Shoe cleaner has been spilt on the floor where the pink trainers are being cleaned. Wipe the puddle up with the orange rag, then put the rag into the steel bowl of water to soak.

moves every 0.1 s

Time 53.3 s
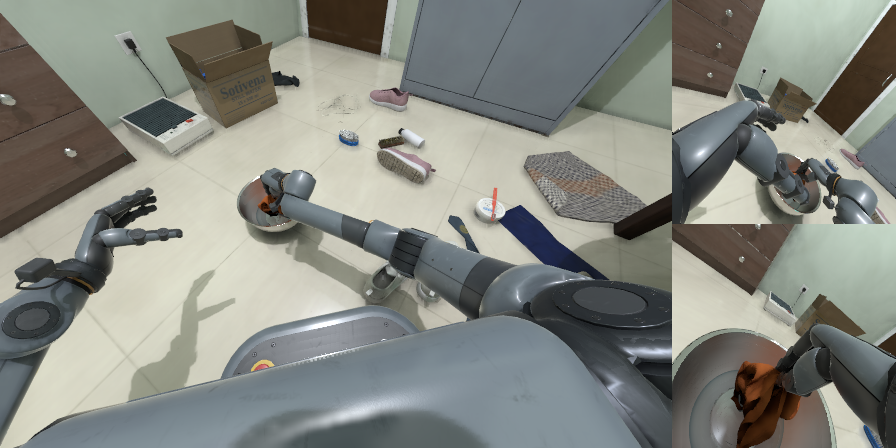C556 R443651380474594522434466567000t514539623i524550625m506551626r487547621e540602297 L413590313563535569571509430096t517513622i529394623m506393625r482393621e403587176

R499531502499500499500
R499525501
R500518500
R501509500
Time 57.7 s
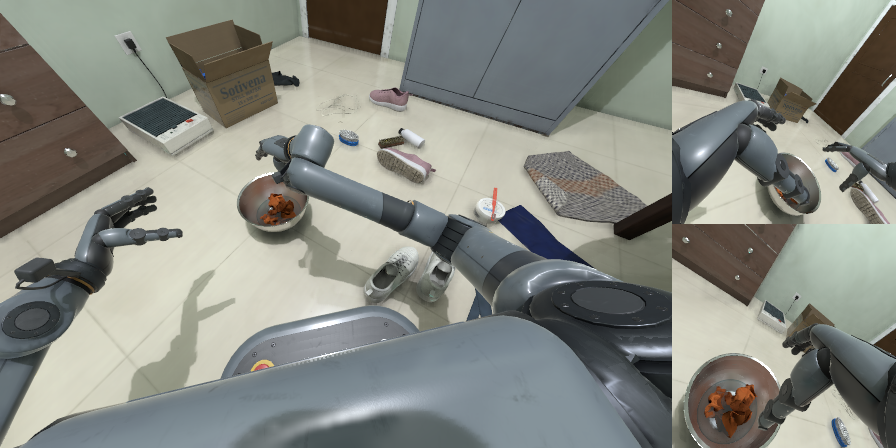C556 R458609368475594522433467567096t517487622i529606623m506607625r482607621e563598302 L413590313564535569571509430096t517513622i529394623m506393625r482393621e403588176

R513482490503500504500
R507491495
hold
hold
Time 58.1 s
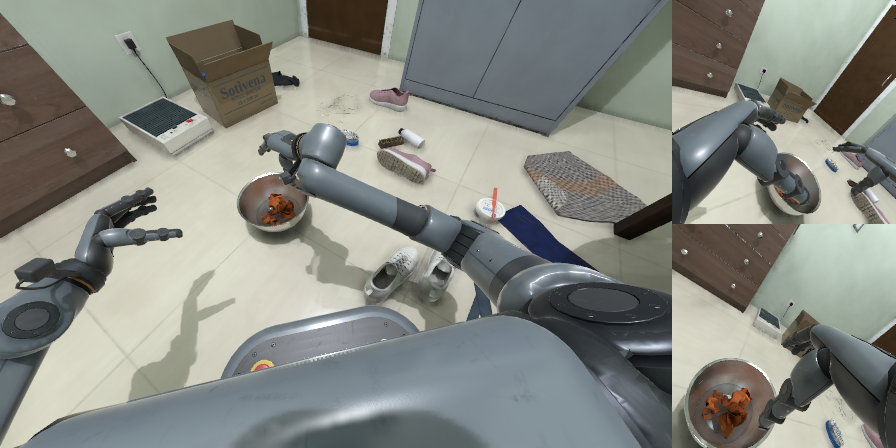C556 R461604365472593525435463566096t517487622i529606623m506607625r482607621e568599300 L413590313564535569571509430096t517513622i529394623m506393625r482393621e403587176

R500500501
hold
hold
hold
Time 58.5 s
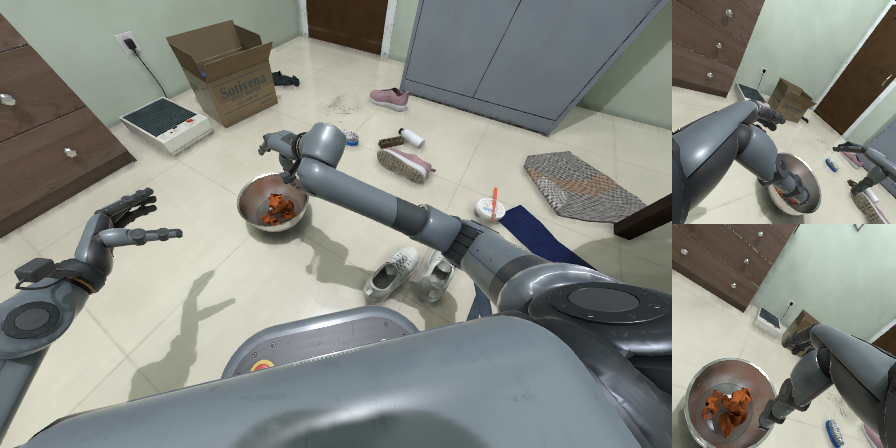C556 R461604365472593524435463566096t517487622i529606623m506607625r482607621e567599300 L413590313564535569571509430096t517513622i529394623m506393625r482393621e403587176

hold
hold
hold
hold
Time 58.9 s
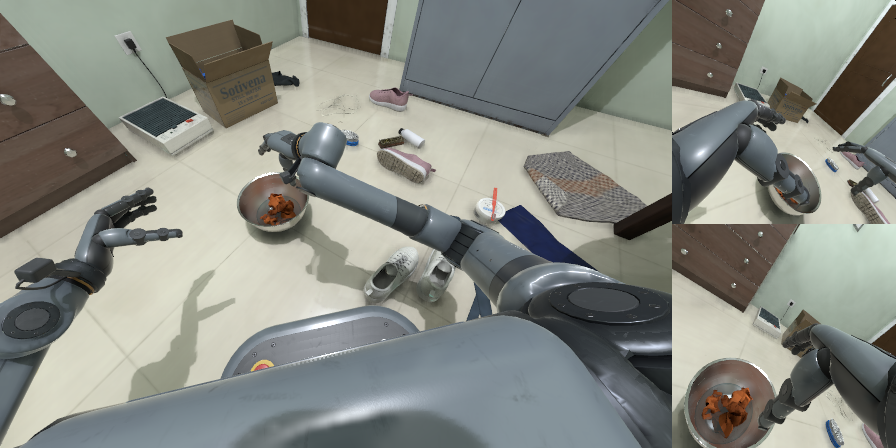C556 R461604365472593524435463566096t517487622i529606623m506607625r482607621e567599300 L413590313564535569571509430096t517513622i529394623m506393625r482393621e403587176

hold
hold
hold
hold
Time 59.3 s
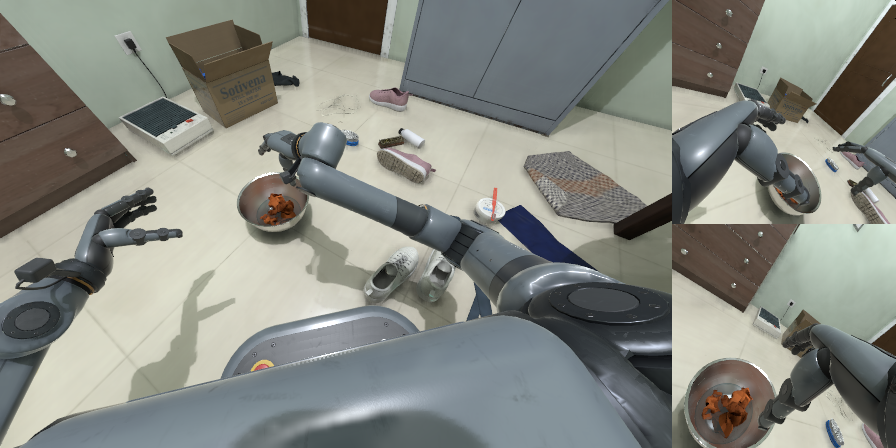C556 R461604365472593524435463566096t517487622i529606623m506607625r482607621e567599300 L413590313564535569571509430096t517513622i529394623m506393625r482393621e403587176

hold
hold
hold
hold
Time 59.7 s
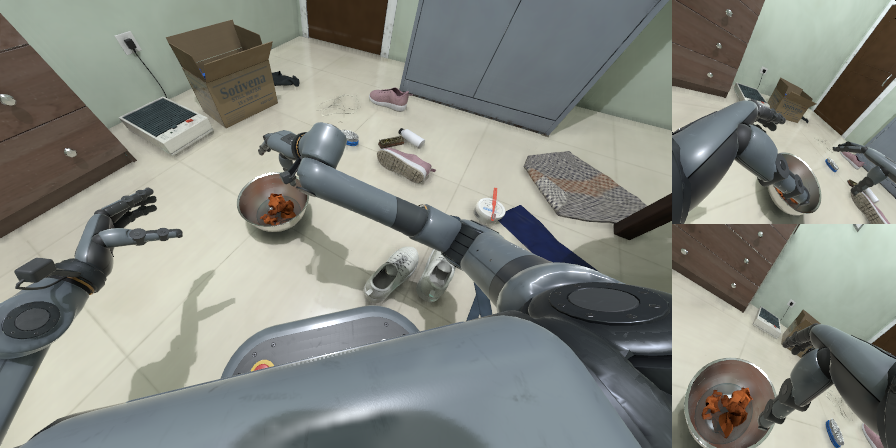C556 R461604365472593524435463566096t517487622i529606623m506607625r482607621e567599300 L413590313564535569571509430096t517513622i529394623m506393625r482393621e403587176

done
